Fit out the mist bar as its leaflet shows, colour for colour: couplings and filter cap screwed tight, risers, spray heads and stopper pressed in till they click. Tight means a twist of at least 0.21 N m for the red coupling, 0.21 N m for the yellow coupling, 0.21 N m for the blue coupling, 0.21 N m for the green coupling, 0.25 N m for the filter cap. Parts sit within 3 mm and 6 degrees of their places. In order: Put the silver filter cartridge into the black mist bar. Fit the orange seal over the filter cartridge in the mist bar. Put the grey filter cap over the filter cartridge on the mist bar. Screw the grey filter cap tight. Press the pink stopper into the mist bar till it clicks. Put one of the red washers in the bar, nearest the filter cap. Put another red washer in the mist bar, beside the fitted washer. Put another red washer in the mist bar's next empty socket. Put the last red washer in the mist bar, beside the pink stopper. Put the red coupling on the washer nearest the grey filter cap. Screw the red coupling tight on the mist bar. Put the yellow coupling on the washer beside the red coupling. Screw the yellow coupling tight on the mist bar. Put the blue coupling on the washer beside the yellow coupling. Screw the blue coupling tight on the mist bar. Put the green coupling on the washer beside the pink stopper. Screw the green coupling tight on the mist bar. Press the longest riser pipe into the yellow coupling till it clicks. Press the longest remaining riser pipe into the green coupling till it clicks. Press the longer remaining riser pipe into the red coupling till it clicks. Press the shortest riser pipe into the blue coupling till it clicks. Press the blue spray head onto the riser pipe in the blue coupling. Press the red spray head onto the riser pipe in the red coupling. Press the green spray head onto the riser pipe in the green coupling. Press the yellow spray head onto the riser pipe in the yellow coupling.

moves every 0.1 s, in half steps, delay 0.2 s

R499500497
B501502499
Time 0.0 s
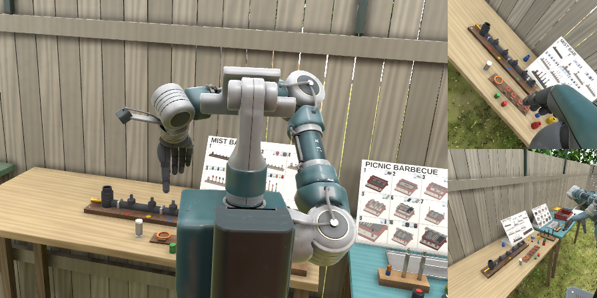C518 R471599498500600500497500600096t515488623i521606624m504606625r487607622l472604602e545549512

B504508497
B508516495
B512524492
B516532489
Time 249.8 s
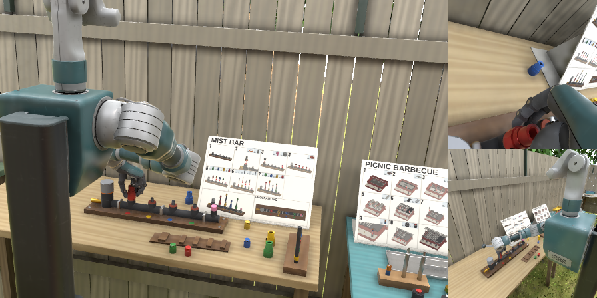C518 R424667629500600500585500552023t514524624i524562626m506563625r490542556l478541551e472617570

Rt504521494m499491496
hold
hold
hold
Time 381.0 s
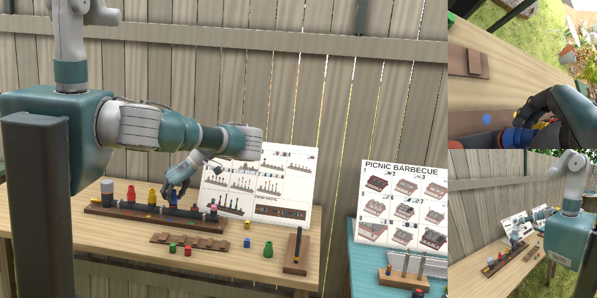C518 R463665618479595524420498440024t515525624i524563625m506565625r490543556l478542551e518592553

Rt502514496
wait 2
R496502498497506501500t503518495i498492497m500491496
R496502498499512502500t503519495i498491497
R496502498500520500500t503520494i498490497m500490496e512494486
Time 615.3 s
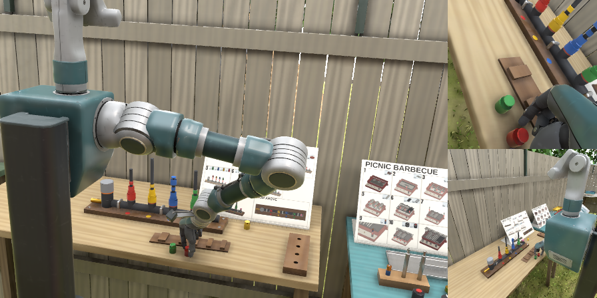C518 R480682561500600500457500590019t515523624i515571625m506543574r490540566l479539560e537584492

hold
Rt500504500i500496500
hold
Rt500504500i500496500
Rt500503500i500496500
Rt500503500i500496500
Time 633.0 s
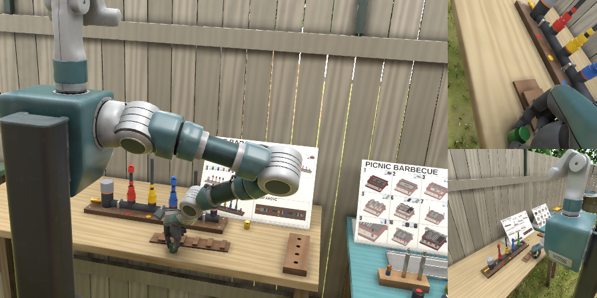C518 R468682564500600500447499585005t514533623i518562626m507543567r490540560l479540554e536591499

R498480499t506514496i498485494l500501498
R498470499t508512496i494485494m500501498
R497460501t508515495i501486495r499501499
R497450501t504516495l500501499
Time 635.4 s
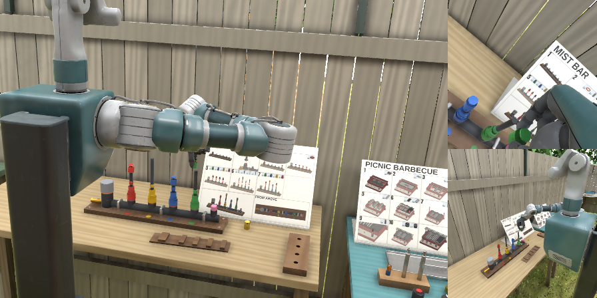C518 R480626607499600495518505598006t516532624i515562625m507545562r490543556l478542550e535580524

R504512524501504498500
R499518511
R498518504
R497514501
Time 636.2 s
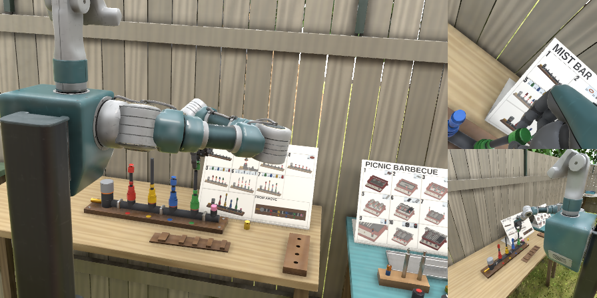C518 R482631615499600495522505597006t516532624i515562625m507545562r490543556l478542550e532583530

hold
R496498498503500499500
hold
R496500498504500500500
R496500498507500499500
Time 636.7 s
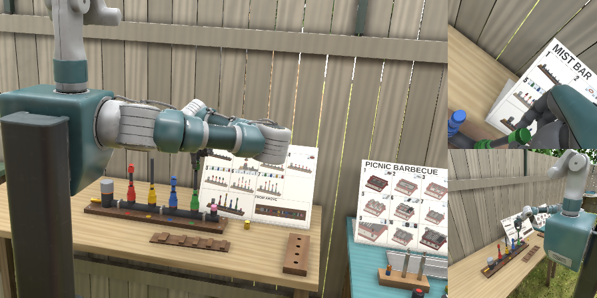C518 R482631615499600497522504597006t516532624i515562625m507545562r490543556l478542550e532584530

R495500497508500497500
R495498497508500497500
R495500497508500497500
R495500497507500499500
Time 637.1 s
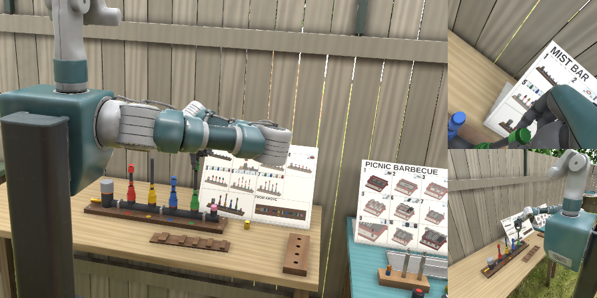C518 R482631615500600501522499597006t516532624i515562625m507545562r490543556l478542550e533584529

R495500497505500498500
hold
hold
hold
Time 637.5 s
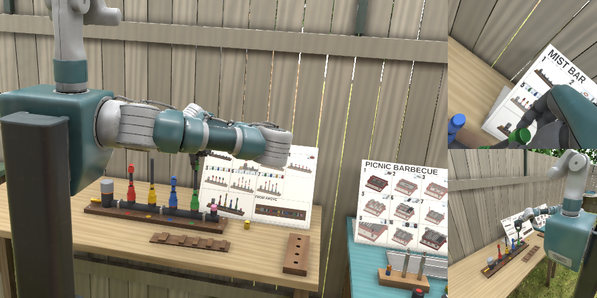C518 R481631615502600506522494597006t516532624i515562625m507545562r490543556l478542550e533585528

R499500497
hold
R496502498
R496504500
R496506500
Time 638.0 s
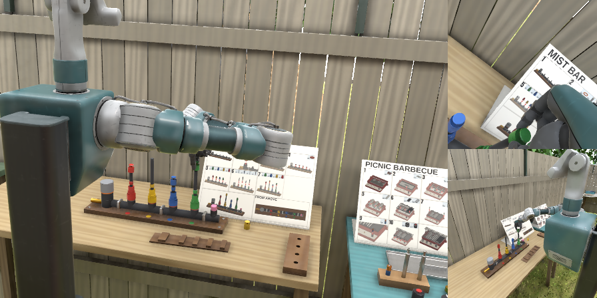C518 R481631615502600506522494597006t516532624i515562625m507545562r490543556l478542550e533585527

R498508499
R497508496
R497508496
R498508499
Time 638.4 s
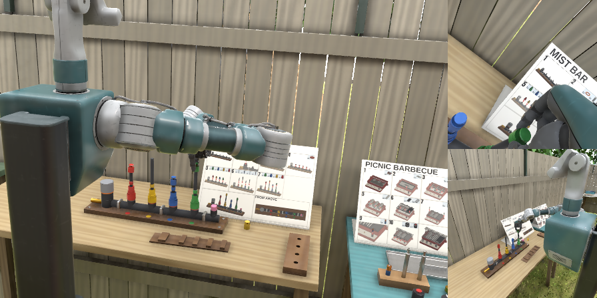C518 R481633615502600505522494597006t516532624i515562625m507545562r490543556l478542550e533585528

R498508499t500515495i503485495
Rt500517494i503483494
R498504499t501520493i504480492
Rt501522492i503477491
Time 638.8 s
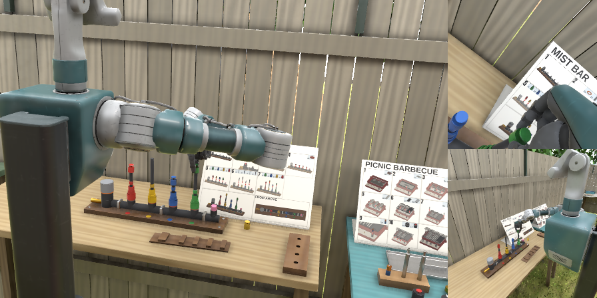C518 R481634615502600506522494597006t516532624i516562625m507545562r490543556l478542550e533586528

Rt502525490i504475489
Rt502526490i505474489
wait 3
R499504497
R499506497
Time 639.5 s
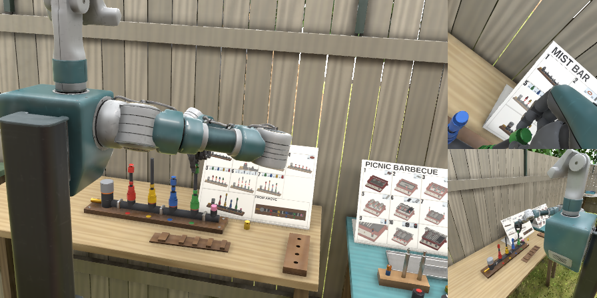C518 R481634615502600506522494597005t515532624i516561625m507545562r490543556l478542550e533586528

R499508497
R499508497
R502510496
R501510498
R501510498
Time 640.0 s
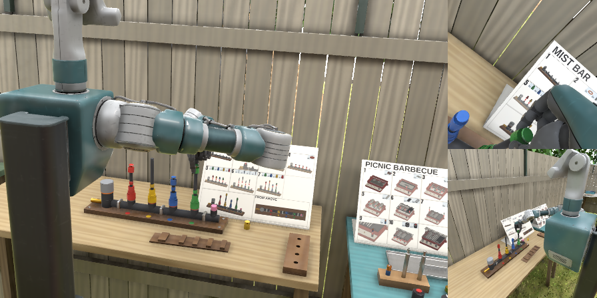C518 R481635615501600506522494597005t515533624i516561625m507545562r490543556l478542550e533586527

R499512497
R499514497
R499514497
R501512498
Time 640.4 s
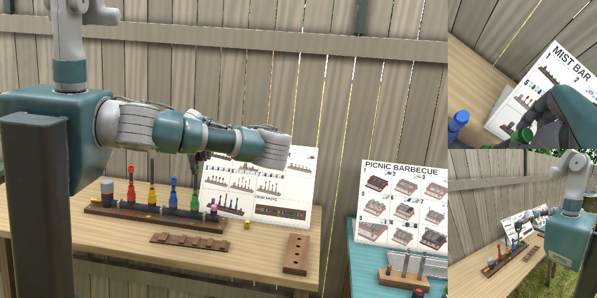C518 R481635615502600506522494597004t515533624i516560625m507545562r490543556l478542550e533586527

R502510496
R502510496t504526489
hold
R501510498
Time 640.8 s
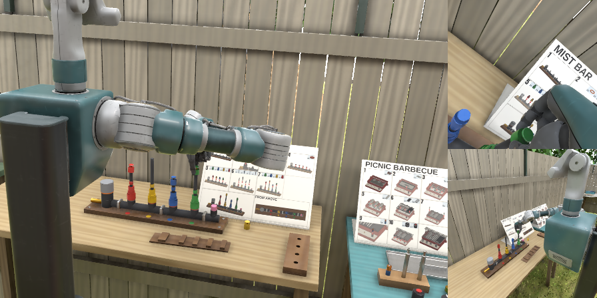C518 R481636615501600506522494597004t515533624i516560625m507545562r490543556l478542550e533587527

hold
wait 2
R502510496
R502512496
hold
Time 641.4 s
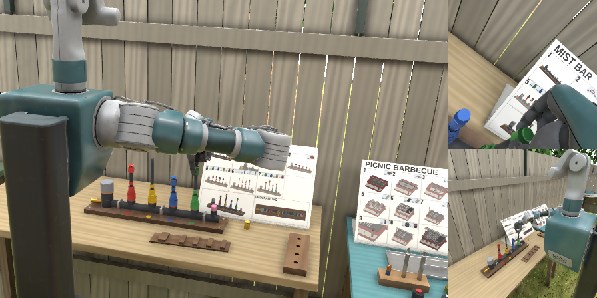C518 R481636615501600506522494597004t516534623i516560625m507545562r490543556l478542550e533587527

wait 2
R502508496
R502504496t502525490
R502502496
R501498498e504492497
R501496498e503490499
R501494498
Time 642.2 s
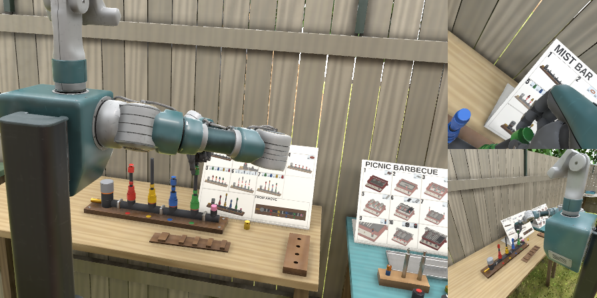C518 R481636615501600506522494597004t516534623i516560625m507545562r490543556l478542550e533587527

hold
R501494498
hold
hold
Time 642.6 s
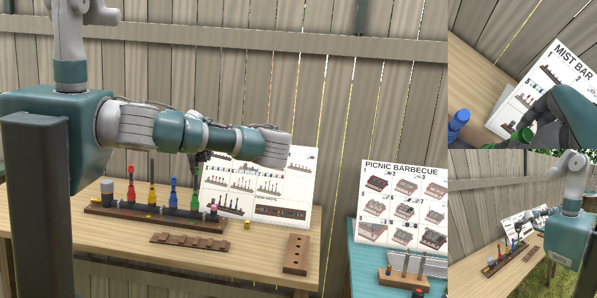C518 R481636615501600505522495597004t516534624i516560625m507545562r490543556l478542550e533586527

Rt500513496i502487496
Rt500499500i500499500
Ri500501500
Rt500499500i500501500
Rt500499499i500501499
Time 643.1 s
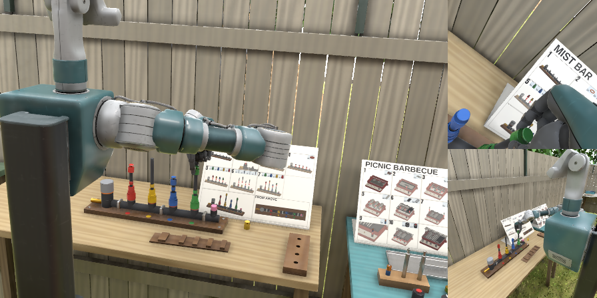C518 R481636615501600505522494597006t516532624i515562625m507545562r490543556l478542550e533586527

Rt500498500i500502500
Rt499492500i500508500m500499504r500499504l500498502
Rt499491500i500509500m500499506l500498505
Rt499493500i500506500r500498507l500499504
Rt499498500i499501500m499500506l501499506
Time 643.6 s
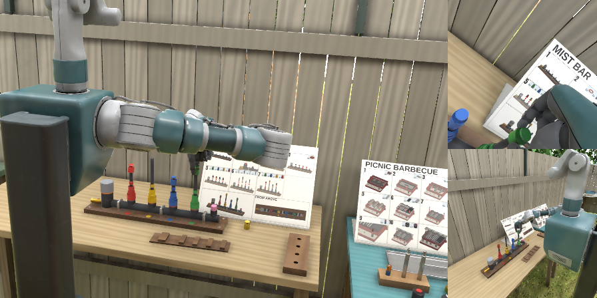C518 R482635615502600506522494597012t516528624i515566625m507545563r490543556l478541551e533586527

R496494498i500499500m499500506r500500503
R496486498i500499500r500500502l501499504
R496474498m500499503r500500502l500500502
R495460497m500500502
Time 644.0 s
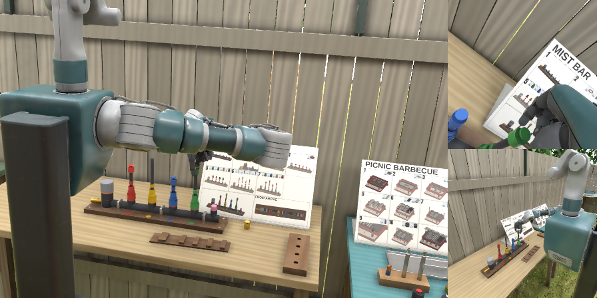C518 R482635615502600505522494597020t515522624i515571625m506544571r490541563l479539557e533585527

R503454495r500500502
R518458491r500499501
R542476483497500501500
R564498476495500502500
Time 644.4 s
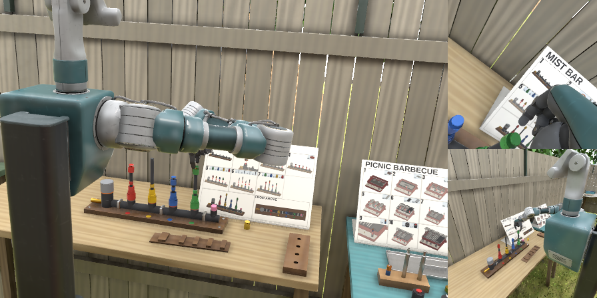C518 R482628615502600506522494597020t515523624i515571625m506543574r490541565l479539559e533583527

R577516472495500502500
R579526472495500502500
R576534478
R568542485497500501500
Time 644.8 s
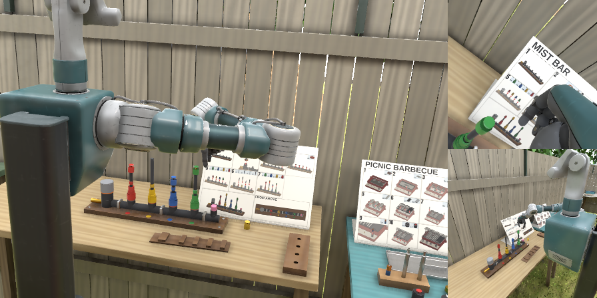C518 R494627610501600503522497597020t515523624i515571625m506544574r490540566l479539559e536580517

R563552491
R556562499
R555570503
R552574504
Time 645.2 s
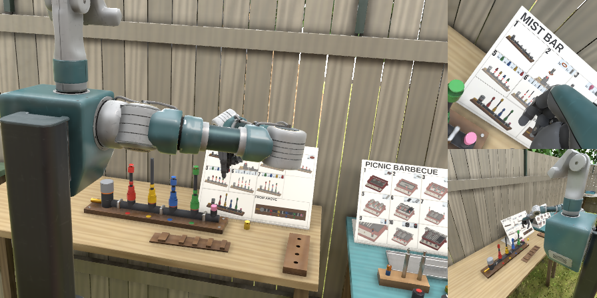C518 R509635607500600501522500598020t515523624i515571625m506544574r490540566l479539559e538579507

R549576505
R545574505e498512513
R538570505
R530564504
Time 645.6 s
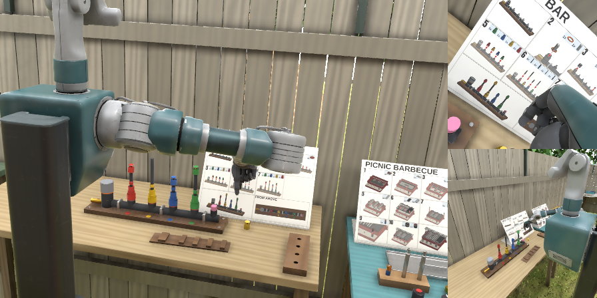C518 R521651608500600500522500598020t515523624i515571625m506544574r490540566l479539559e537582506

R520562501
R513558500
R507554499
R501550498
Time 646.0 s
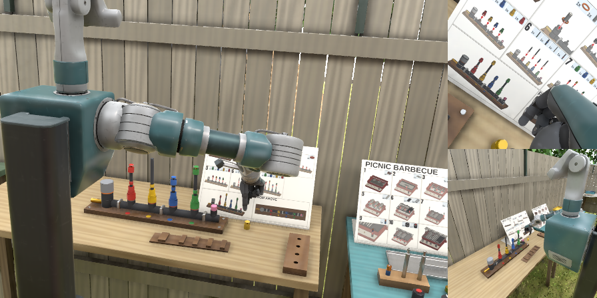C518 R527665609500600500522500598020t515523624i515571625m506544574r490540566l479539559e537585510

R499544497
R498538499
R498530499
R498524499
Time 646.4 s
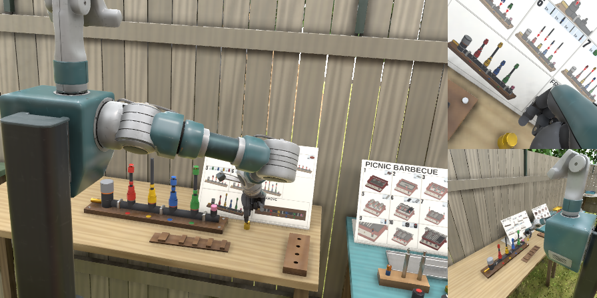C518 R529676609500600501522500598020t515523624i515571625m506544574r490540566l479539559e535590512

R498518499
R498512499
R496506498
hold
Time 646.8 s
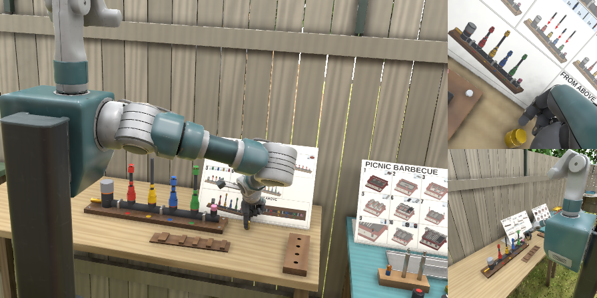C518 R529682610500600501522500598020t515523624i515571625m506544574r490540566l479539559e534593514

hold
hold
Rt500504500i500495500
hold
hold
